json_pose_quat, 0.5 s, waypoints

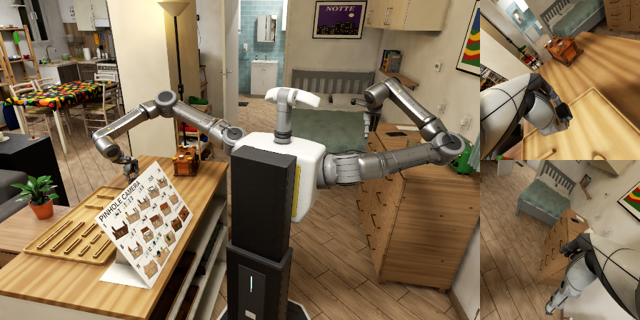R 546 -238 327, 0 0 -100, 100 0 0, 104, tips 9 -10 133, 25 112 135, 7 113 135, -11 113 131. L -87 692 118, -1 0 -100, -96 -26 1, 16, tips 15 -29 134, 17 -73 135, 7 -47 72, -11 -44 64. Base. Camera -930 -368 808, 79 44 -42, 49 -87 0
{"right": {"position": [0.546, -0.238, 0.327], "rotation": [0.000, -0.707, -0.707, 0.001], "gripper": 0.104, "thumb": [0.009, -0.010, 0.133], "index": [0.025, 0.112, 0.135], "middle": [0.007, 0.113, 0.135], "ring": [-0.011, 0.113, 0.131]}, "left": {"position": [-0.087, 0.692, 0.118], "rotation": [0.003, 0.795, -0.607, -0.005], "gripper": 0.016, "thumb": [0.015, -0.029, 0.134], "index": [0.017, -0.073, 0.135], "middle": [0.007, -0.047, 0.072], "ring": [-0.011, -0.044, 0.064]}, "base": [0.000, 0.000, 0.000]}

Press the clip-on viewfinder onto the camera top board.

{"right": {"rotation": [0.000, -0.707, -0.707, 0.000]}, "left": {"position": [-0.087, 0.692, 0.163], "rotation": [0.000, 0.793, -0.610, 0.001], "gripper": 0.001, "thumb": [0.016, -0.044, 0.131], "index": [0.019, -0.059, 0.131], "middle": [0.007, -0.048, 0.068], "ring": [-0.011, -0.045, 0.061]}}
